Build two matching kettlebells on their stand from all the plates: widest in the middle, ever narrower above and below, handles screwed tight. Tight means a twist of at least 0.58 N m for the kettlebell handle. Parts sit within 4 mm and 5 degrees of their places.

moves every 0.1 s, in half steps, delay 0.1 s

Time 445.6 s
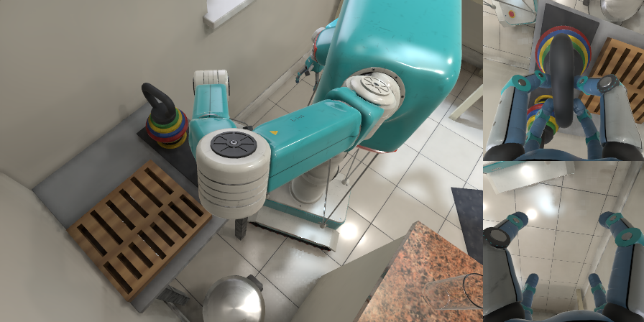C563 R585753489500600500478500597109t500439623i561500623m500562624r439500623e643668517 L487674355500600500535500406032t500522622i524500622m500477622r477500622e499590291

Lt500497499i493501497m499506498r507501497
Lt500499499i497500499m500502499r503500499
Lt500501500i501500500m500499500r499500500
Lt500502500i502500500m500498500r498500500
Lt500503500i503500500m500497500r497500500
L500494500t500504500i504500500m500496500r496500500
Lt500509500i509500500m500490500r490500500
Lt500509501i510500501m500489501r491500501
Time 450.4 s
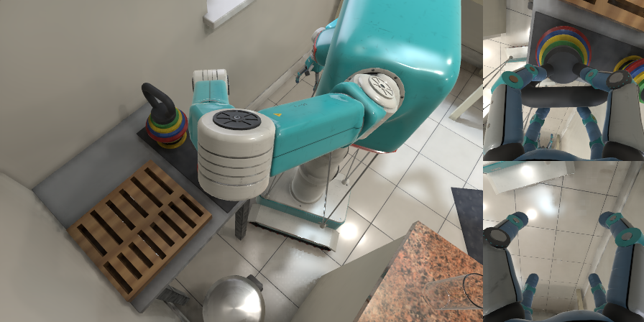C563 R585753489500600500478500597109t500439623i561500623m500562624r439500623e643668517 L487674355500600500406500465058t500536623i536500623m500464623r465500623e500583294

hold
Lt500494500i493500500m500507500r507500500
Li495500500m500505500r505500500
Lt500491498i486500496m500514496r514500496
Lt500496500i495500500m500505500r505500500
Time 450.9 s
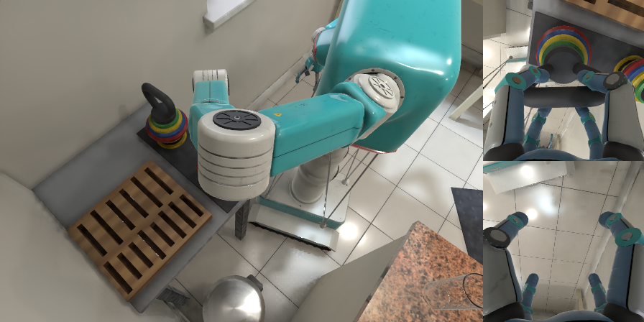C563 R585753489500600500478500597109t500439623i561500623m500562624r439500623e643668517 L487674356500600500406500465048t500531623i531500623m500469623r469500623e500583294

Lt500496501i496500501m500504501r504500501
Li499500501m500497501r497500501
Lt500497499i494500498m500506498r506500498
Lt500488495i482500492m500519492r519500492
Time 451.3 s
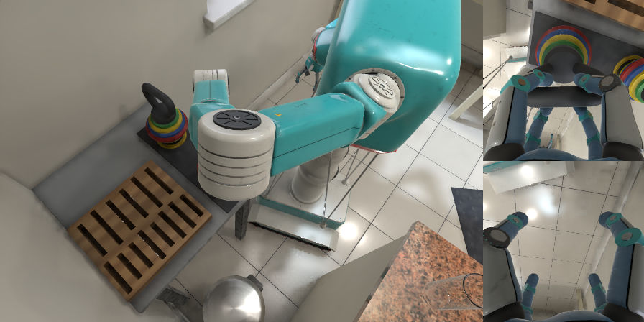C563 R585753489500600500478500597109t500439623i561500623m500562624r439500623e643668517 L487674356500600500406500465040t500526623i525500623m500472623r473500623e500583294

Lt500484492i477500488m500526488r525500488
Lt500493497i489500496m500514495r513500495
Lt500496498i491500497m500512496r511500496
Lt500495498i490500496m500513495r512500495
Lt500493497i488500495m500515494r514500494
L500494500500506500500t500492497i487500494m500516493r515500494
L500494500500520500500
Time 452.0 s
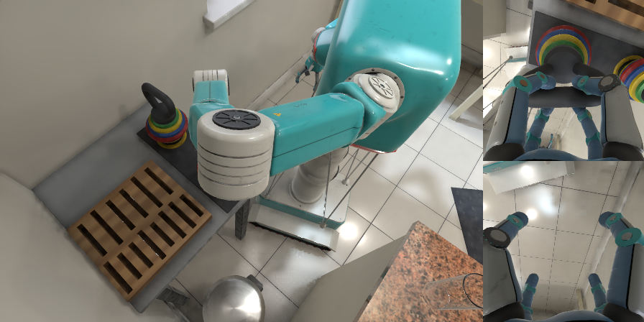C563 R585753489500600500478500597109t500439623i561500623m500562624r439500623e643668517 L487674356500600500406500465034t500523622i521500622m500476622r477500622e500583294

L500494500498538501500
L500494500500556500500
L500494500500570500500t500493497i488500495m500515494r513500494
L499494498501574502500e502496499
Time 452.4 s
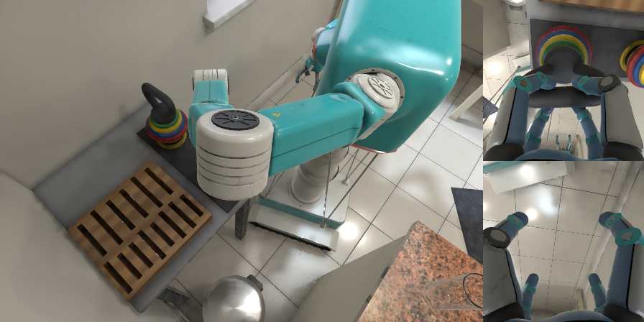C563 R585753489500600500478500597109t500439623i561500623m500562624r439500623e643668517 L487674356500600500400500490034t500523622i521500621m500476622r477500622e500584294

L500494500500574500500
L500494500500576500500
L499494498500576500500
L499494498501574502500
